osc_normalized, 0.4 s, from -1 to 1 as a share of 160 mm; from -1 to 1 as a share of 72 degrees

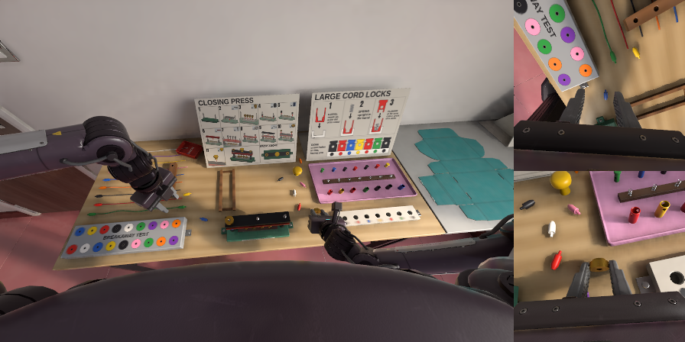R 368 -247 18, 70 -6 -71, -7 -100 1, 28. L 366 273 157, 0 0 -100, 90 -43 0, 42. Base. Head -2 56. Camera 125 -2 690, 55 -2 -83, -3 -100 0

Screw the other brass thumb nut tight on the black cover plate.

[0.000, -0.001, 0.094, 0.000, 0.000, 0.000, 1.00, 0.000, 0.000, 0.000, 0.000, 0.000, 0.000, 0.23, 0.000, 0.000, 0.000, 0.000, 0.000]
